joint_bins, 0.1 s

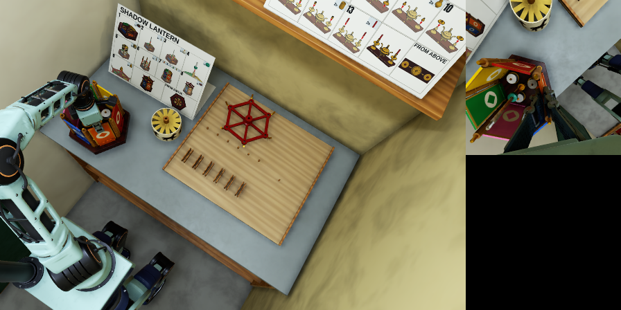R joints -67 29 -38 107 22 53 49, 403 277 165, 0 -1 -100, -51 -86 1, 4. Torso joints 377. Base. Camera 156 -275 1321, 34 9 -93, 53 -84 12

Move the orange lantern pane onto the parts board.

128 127 128 128 127 129 129 0 128 128 128 128
